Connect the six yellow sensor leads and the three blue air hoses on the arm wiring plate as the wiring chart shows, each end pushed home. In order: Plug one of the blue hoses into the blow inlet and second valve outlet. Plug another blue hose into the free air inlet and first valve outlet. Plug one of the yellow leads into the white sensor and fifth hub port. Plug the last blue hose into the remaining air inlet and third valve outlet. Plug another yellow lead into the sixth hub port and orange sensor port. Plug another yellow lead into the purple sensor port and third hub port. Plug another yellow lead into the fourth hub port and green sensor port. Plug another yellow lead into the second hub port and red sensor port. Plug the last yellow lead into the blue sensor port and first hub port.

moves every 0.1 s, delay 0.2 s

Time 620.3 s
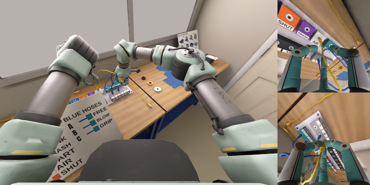C546 R475602371484597518461511408007t500487644i510505643m490505643e545541323 L419604384519596519470487595037t500527646i523487647m477487646e455528321 E500546

R509468504 L536452481500501497500
R510468504 L536463481
R508473503 L532474483499501498500
R506481501 L522484488499501498500
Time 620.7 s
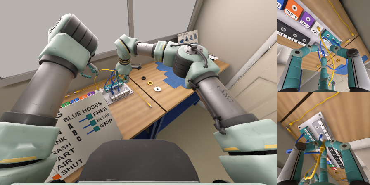C546 R477595373484597518461511409007t500487644i510505643m490505644e546536322 L427588380521596518470488595037t500527646i523487647m477487646e463516315 E500546

L512491493
hold
R500497499
hold
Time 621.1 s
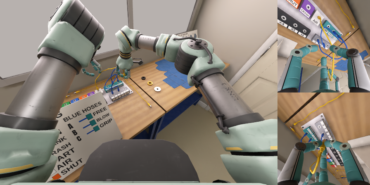C546 R479589374484597518461511409007t500487644i510505643m490505644e546534322 L434583376523596518470490595037t500527646i523487647m477487646e467513313 E500546

hold
hold
B500499504
B501497515
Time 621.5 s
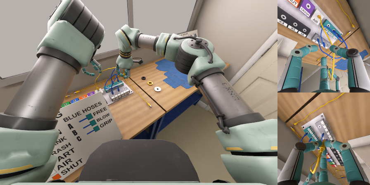C546 R479589374484597518461511409007t500487644i510505643m490505644e546533322 L434583376523596517471490595037t500527646i523487647m477487646e467513313 E500546

B503494531
B504491545
B505488557
B505486567
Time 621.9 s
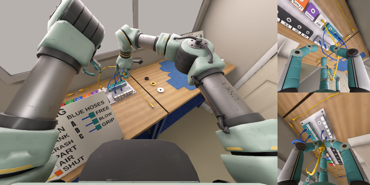C546 R479589374484597518461511408007t500487644i510505643m490505644e547534321 L434583376523596517471490595037t500527646i523487647m477487646e468513314 E500546

B506485573
B507485576
B507485575
B506486570
